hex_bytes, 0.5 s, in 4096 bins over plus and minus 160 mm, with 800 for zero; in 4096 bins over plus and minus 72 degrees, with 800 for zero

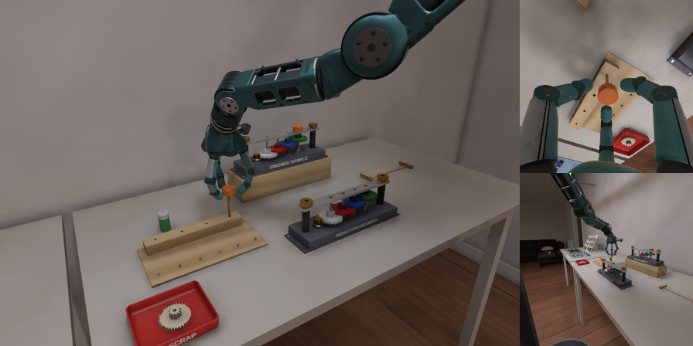R -87 351 720, 0 100 0, 50 0 -87, 46, tips 0 -31 153, 27 16 152, -27 16 152. Base. Camera 1257, -1 40 92, 100 3 0

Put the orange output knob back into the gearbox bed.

814801802800800800DA38008A17DE75279A7CE8B778F7C7800800800
